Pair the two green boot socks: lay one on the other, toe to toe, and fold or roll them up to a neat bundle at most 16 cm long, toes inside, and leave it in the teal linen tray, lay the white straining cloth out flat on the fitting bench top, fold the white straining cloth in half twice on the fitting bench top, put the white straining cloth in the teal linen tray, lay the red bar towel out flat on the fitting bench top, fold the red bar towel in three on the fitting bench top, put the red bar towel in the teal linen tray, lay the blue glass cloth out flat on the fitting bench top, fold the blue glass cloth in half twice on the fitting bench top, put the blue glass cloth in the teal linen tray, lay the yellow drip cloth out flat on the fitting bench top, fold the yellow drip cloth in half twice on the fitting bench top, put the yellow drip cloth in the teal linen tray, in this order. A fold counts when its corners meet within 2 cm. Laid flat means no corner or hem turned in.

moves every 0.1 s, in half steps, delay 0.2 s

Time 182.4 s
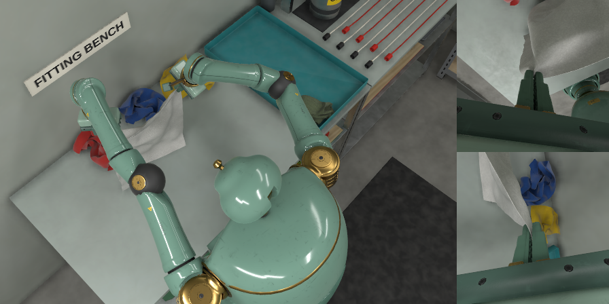C561 R465817483464586535437449558002e556806479 L416815432506599489600494500002e464776383

hold
hold
hold
hold
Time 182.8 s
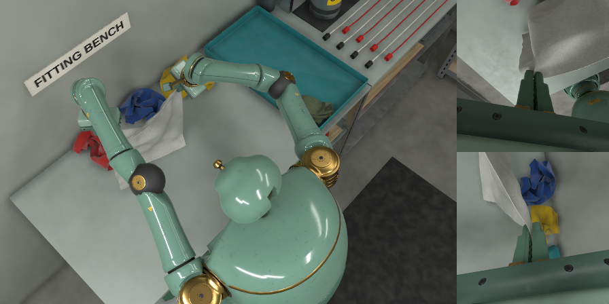C561 R465817483464586535437449558002e556806479 L416815432506599489600494500002e464776383

hold
R502494503 L513496490504500499500
R502486506 L512488493506498498500
R503480508 L449518443492488506500e360566430
R502478509500500500500 L491488482514492502500
R494478509 L536464511528506504500
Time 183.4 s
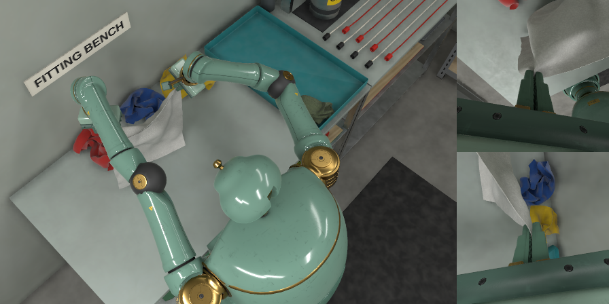C561 R465815484464586535437450559002e556805479 L416813432506599491600494501002e464775382

R505468516 L536448505526508511500
R508470514 L515460496519502508500
R499478508498500501500 L502474496514500505500
R496488505 L500484497508500504500
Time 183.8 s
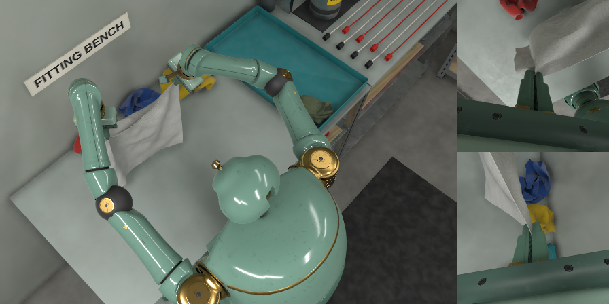C561 R464809486464586535436450559002e554801479 L415807432501600504600499501002e442783370

L508490497504500502500
hold
hold
hold
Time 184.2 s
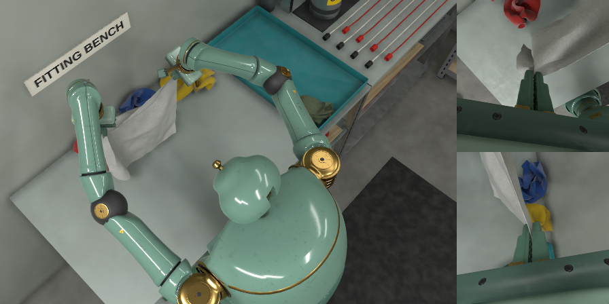C561 R463806487464587535436450559002e553798478 L414803432499599510600501501002e440783367

hold
hold
hold
hold
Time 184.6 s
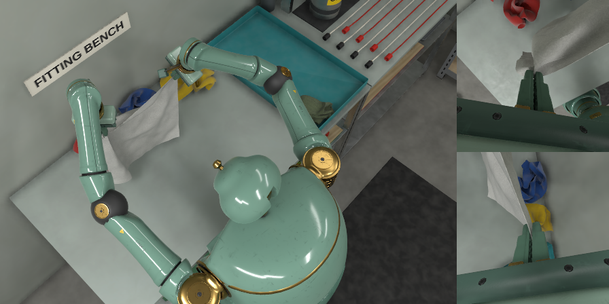C561 R463806487464587535436450559002e553798478 L414803432499599510600501501002e440783367

hold
hold
hold
hold
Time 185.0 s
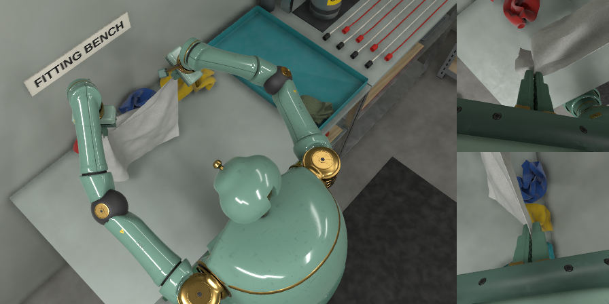C561 R463806487464587535437450559002e553798478 L414803432499599510600501501002e440783367

hold
hold
hold
hold
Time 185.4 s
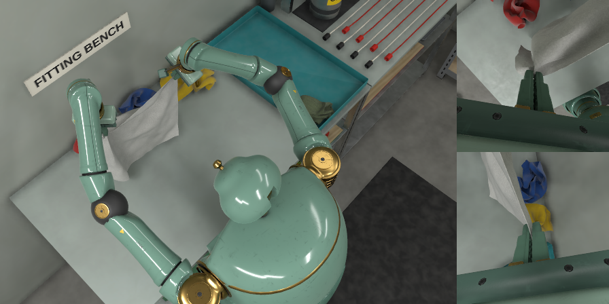C561 R463806487464587535437450559002e553798478 L414803432499599510600501501002e440783368

hold
hold
hold
hold
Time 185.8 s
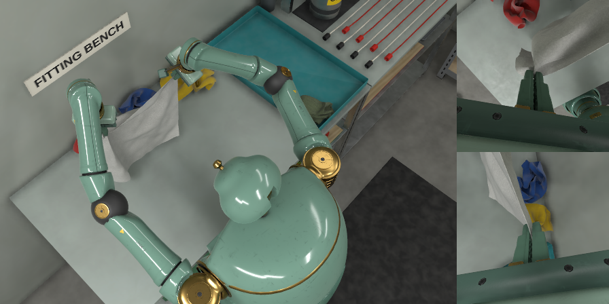C561 R463806487464587535437450559002e553798478 L414803432499599510600501501002e440783368

hold
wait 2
R494502512 L497502502504500499500e490506490
R481504524 L484506512507500500500
R473506530 L476510521511500502500
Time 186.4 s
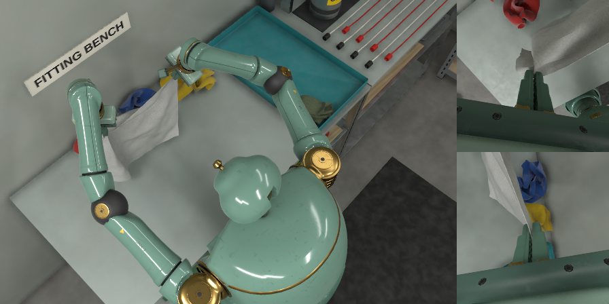C561 R463806487464587535437450559002e553798478 L414803432499599510600501501002e440783368

R472512533 L476518525514500502500
R481518522 L488524517514500502500
R496526505 L501532504510500503500
R512536489 L516538485502500503500
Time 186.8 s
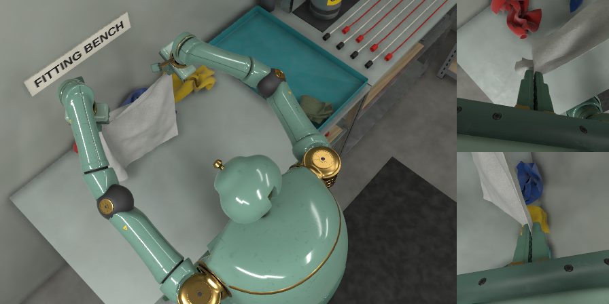C561 R457807493465587535436451559002e547799476 L408805438499599517600501501002e444782371

R526544478 L531540474496500501500
R536538471 L538534467492500499500
R542528469 L540524463489500498500
R542522466 L541520462489500498500
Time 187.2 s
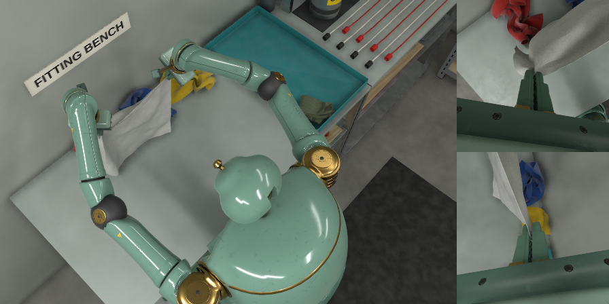C561 R458814491464586536437449559002e549804477 L409813437497598520600503501002e437791366

R542524466 L544520465492500499500
R539530468 L540524467493500498500
R538534471498500497500 L538526471494500499500
R535536474e458508487 L536532471494500499500
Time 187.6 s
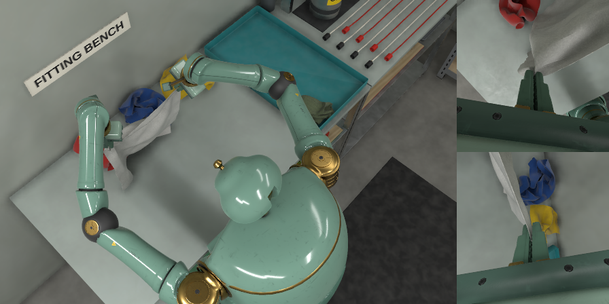C561 R466819484464586536437449559002e558807479 L416818429497599513600503501002e431795359

R534540475496500498500 L536536471494500499500
R534542475496500498500 L534536472
R535542474496500498500 L535536474496500498500
R535540474 L536536475496500498500
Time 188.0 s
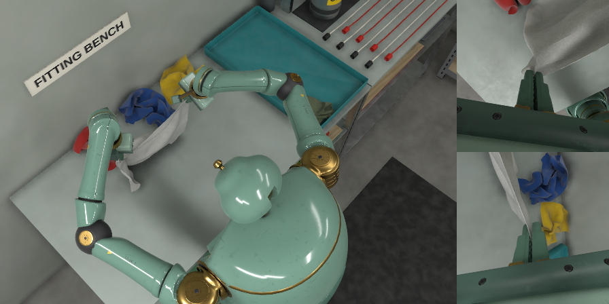C561 R473826477465587535436451559002e563810480 L423826422497599510600502501002e427799353

R536542475496500498500 L536538475
R535544476 L536538475497502500500
R532544473496498498500 L534538475
R531542474496500498500 L535540476497500500500
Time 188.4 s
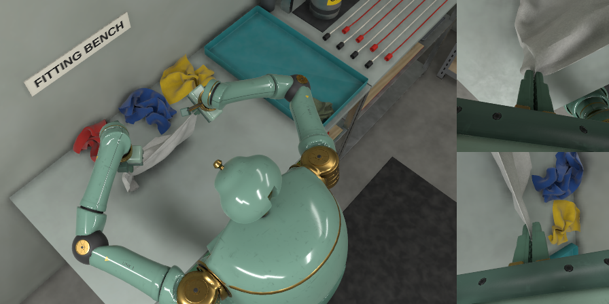C561 R480834471466588534436452560002e569814481 L430834416498600508600502501002e424803348

R532544476496500498500 L535542476e488556454
R533546478496500498500 L532540476
R532546479496500498500 L531540474
R533546478495500496500 L532540476497500500500
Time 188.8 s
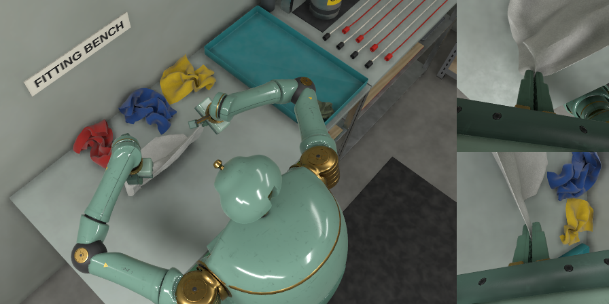C561 R486843465468589533435454560002e574817481 L436843410498600507600502501002e423809344

R534546479 L536542478
R534544479496500498500e451520492 L536540478
R533544478496500498500 L536538478
R530544477496500498500 L535538476
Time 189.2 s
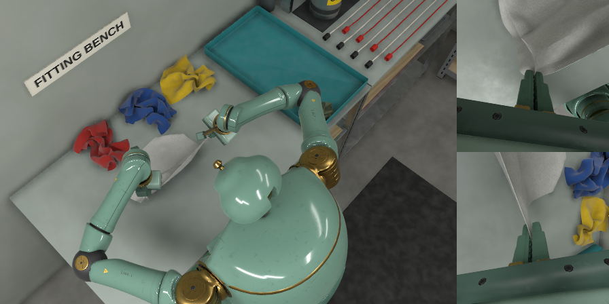C561 R492852459469590531434457561002e578821480 L442852405498600506600502501002e422815340

R529546478496500498500 L532538476e498554441
R530546480496500498500 L532538476
R531546482496500498500 L532538476
R533546480496500498500 L535538476
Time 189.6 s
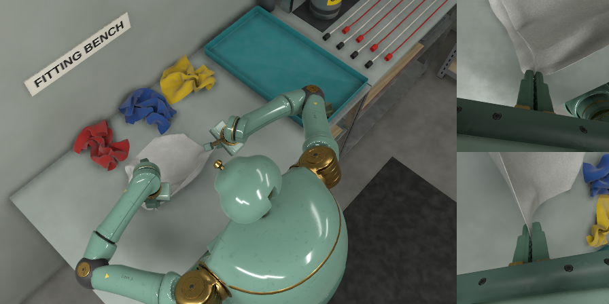C561 R498860454471591529433459562002e582826479 L448861399498600506600502501002e423822337

R533546478 L538538477
R533548478496502498500 L538538477
R536548481 L536536478
R536548481496500495500 L536534481499500498500e510546437
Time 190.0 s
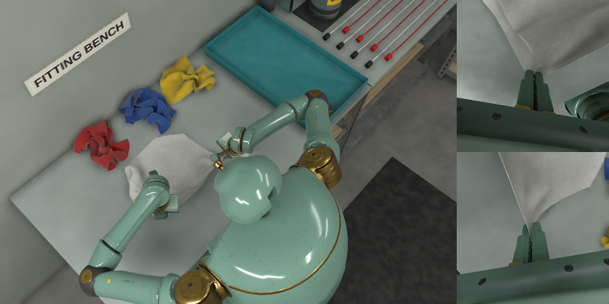C561 R504869448472592528432461562002e586830477 L454869393498600506600502501002e424829333

R536550478496500495500 L537536480
R535550476495500496500 L539540478
R533548478495500496500 L538542477
R532550479494502495500 L538540477
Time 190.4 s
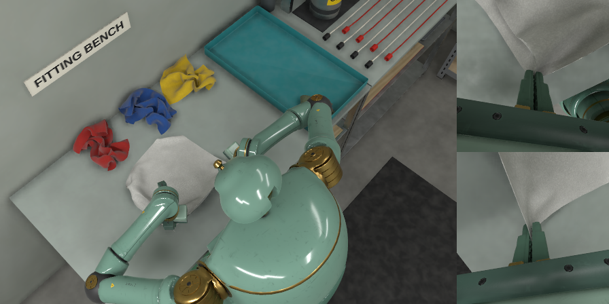C561 R510878442475593526432464563002e589834475 L461877388498600505600502501002e426836330

R532550479495502494500 L536538475
R531546482496500495500 L534536475499500498500
R529542486496500498500 L532532479
R526534488 L528524484
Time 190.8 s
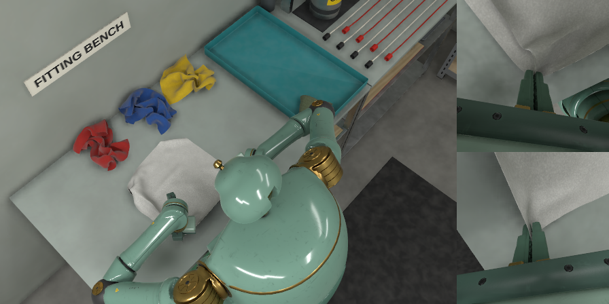C561 R516886436478595523431468565002e591839473 L467886382498600505600502501002e430843326

R521526494499502498500 L523518490
L516508495
R508512504
hold
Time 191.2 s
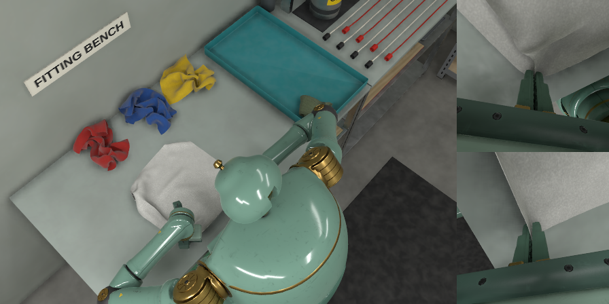C561 R520892433480595522430470565002e594841471 L471892378498600506600502501002e432848323

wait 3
L507500502
hold
L507500502
hold
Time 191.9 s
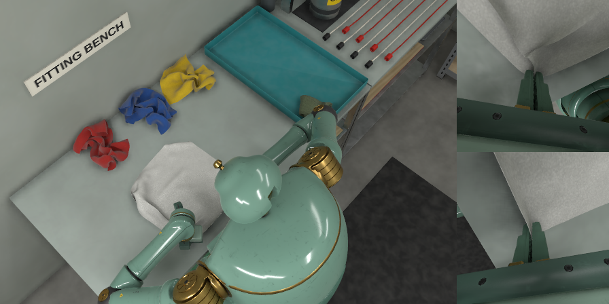C561 R520892433480595522430470565002e594841471 L471892378499600506600501500002e432848322

hold
hold
R506508505497500500514 L508500501499500498514
R508508504496500498511 L508500501499500498520
R510508503496500498500
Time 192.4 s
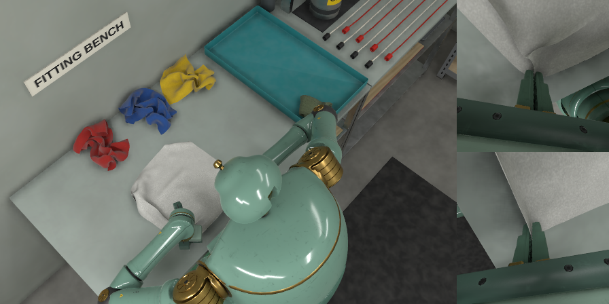C561 R520892432480595522430470565003e594841471 L471892378499600506600501500008e432848322

R511508502495500496509 L507500502498500501515
R511508502492500496500
R511506502493500498505 L507500502498498501507
R511506502495500496500 L508500501
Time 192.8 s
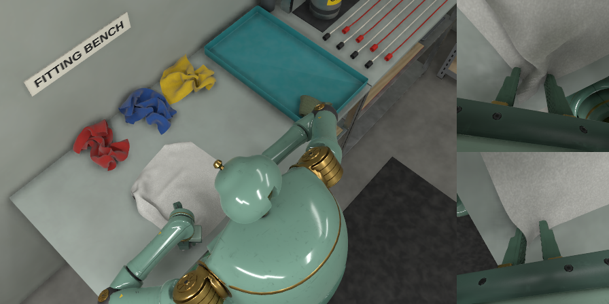C561 R521892432482597519429474566021e594841471 L471892378498600505600502500037e432848322

R508508501 Le497502447
L508500501499500498500
hold
L508500501
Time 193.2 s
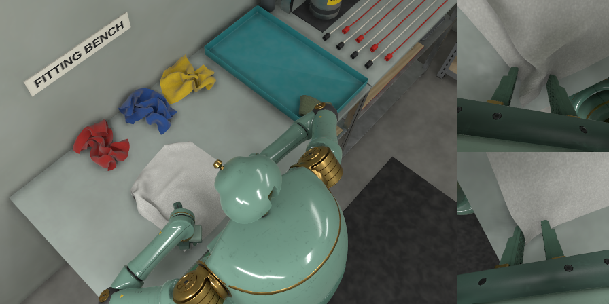C561 R522892431484597516428477566025e594840471 L471892378498600505600502501044e433849322

hold
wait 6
R513508500495502496500 L510498500
R518508494490502493505 L510496500
R522506489487500490500 L510492500497500500500
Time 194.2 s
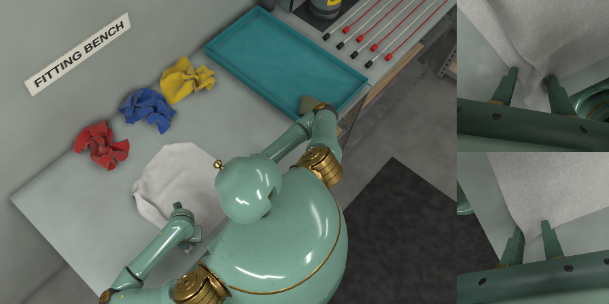C561 R522892431484597516428477566025e594840471 L471892378498600505600502501044e433849322

R524504485484500485500 L510488500497500500504
R524504485480500480500 L510484503
R522502489478500477500 L510480503496500498500
R521500494475502476500 L508474504
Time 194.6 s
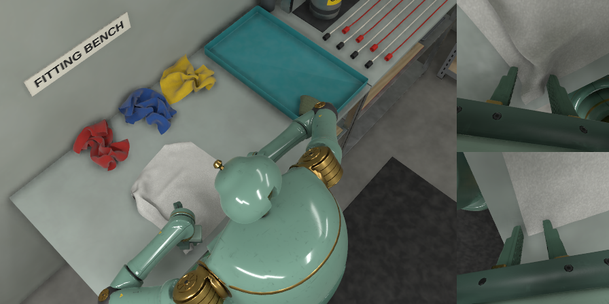C561 R525891428492599508427489567030e594839472 L471891378498600505600502500048e432848323

R517496500477502480500 L505470504497502500500
R513486508486500488500 L504462502497510500500
R509474518496500498500 L501456502496516498503
R506458528 L494450505496520498500
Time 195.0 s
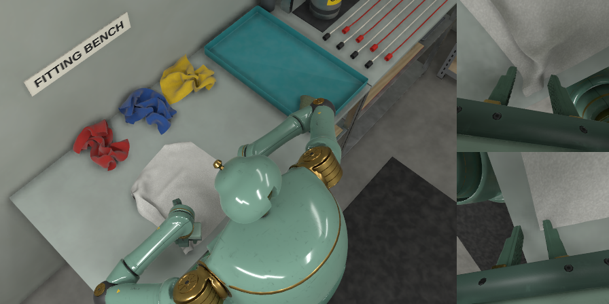C561 R529889426509599492427512568030e591836474 L471886378498600504600502500048e430843326

R504444535501502502500 L486444508496522501495
R498428541501500502500e438454524 L479436508496522501500e475460451
R496420545502500503500 L476434508496520501500
R495420544 L476434508497520500500
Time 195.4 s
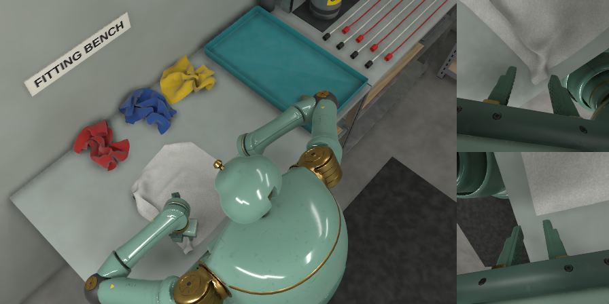C561 R529879430510599491428513568030e593828477 L467875378498600502599502485046e425833329

R492424543500500503505 L476434511497522500500
R487430542501500504500 L477436512497522500500
R483436540502500503500 L477438512497522500500e487478447
R480442540504500505500 L476440515498522501500
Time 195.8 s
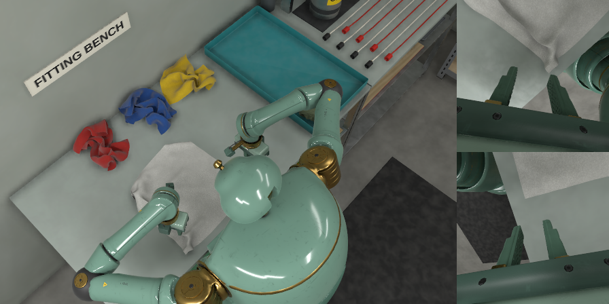C561 R527861439508599493427510567035e595816480 L460861379498600500595502470046e421821330

R477446540502500506504 L476440518500524500500e490470447
R476446538502502506500 L477436522500524500500
R475446536504500505504 L474436525500522500504e493466450
R473446538504500505500 L470438527500522500500
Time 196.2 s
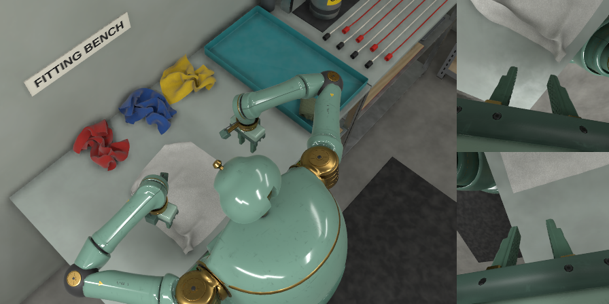C561 R522847447504600496427506568039e594808481 L453848381497600499589502454046e419810330

R473448538504500505503 L470440527500522500497e494470455
R474450535504500505500 L471444524500522500500e495468454
R476456528504500505500 L474450522500520500500
R480466523502500506500 L482460519502514499500e496494461
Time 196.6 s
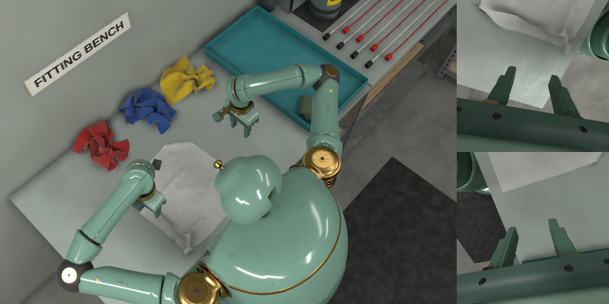C561 R516834455502600499427502568046e589801482 L446835386497600499579502439049e419797330

R486478518501500504500 L490476517502510499500
R494490512 L497488512e494512465
R500500507500500500504
L505498504
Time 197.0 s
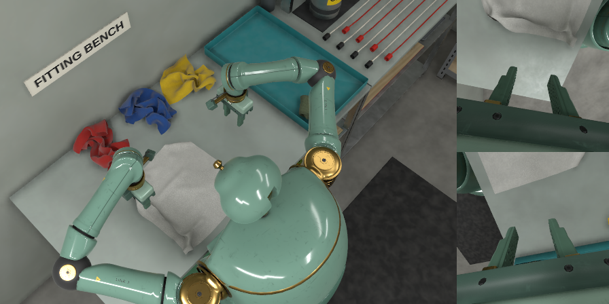C561 R510825459499600501427498568046e586796482 L441826389498600500572501430047e420789329

R504504502498500501497
hold
hold
hold
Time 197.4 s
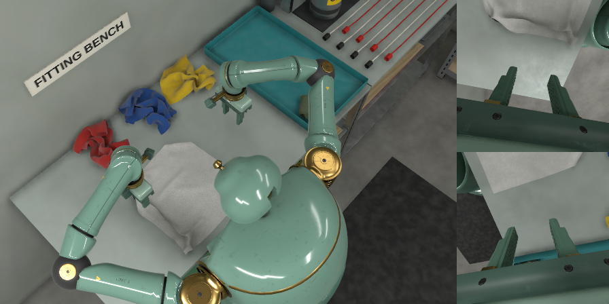C561 R510825460499600501427498568048e585796482 L440826390498600500572502430047e420788329

hold
L506498505
R505506504 L509496508
hold
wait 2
